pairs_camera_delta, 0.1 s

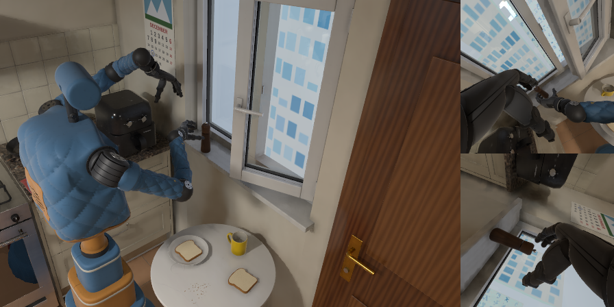R -169 -101 1978, 75 3 66, -57 -48 67, 78, tips 17 -1 124, 28 94 125, 6 94 125, -17 94 121. L -269 -246 1700, -5 83 55, -75 33 -57, 96, tips 17 13 122, 29 -106 123, 6 -107 125, -18 -107 121. Camera 2221, 5 -83 -55

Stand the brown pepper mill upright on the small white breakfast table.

R: position x=-13 y=-14 z=+41 rotation rx=+0.2 ry=-0.5 rz=-1.1 grip=+1 thumb thumb_x=+0 thumb_y=+0 thumb_z=+0 index index_x=+0 index_y=+0 index_z=+0 middle middle_x=+0 middle_y=+0 middle_z=+0 ring ring_x=+0 ring_y=+0 ring_z=+0 | L: position x=+0 y=+0 z=+0 rotation rx=+0.0 ry=+0.0 rz=+0.0
